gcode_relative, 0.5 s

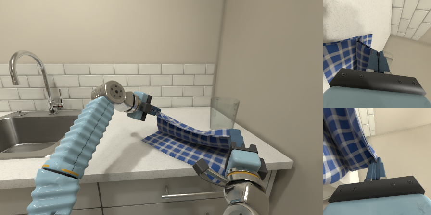R 213 425 1016, 36 88 31, -11 -28 95, 3. L 6 637 1019, 64 62 -45, 32 31 89, 7. Camera -22 95 1202, 9 95 -29, 100 -9 0

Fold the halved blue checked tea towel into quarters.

T1 G91 G1 X38.7 Y38.7 Z56.0 A3.2 B-1.2 C1.8 S0.1
T2 G91 G1 X36.5 Y35.0 Z52.8 A6.2 B-6.3 C1.3 S6.8
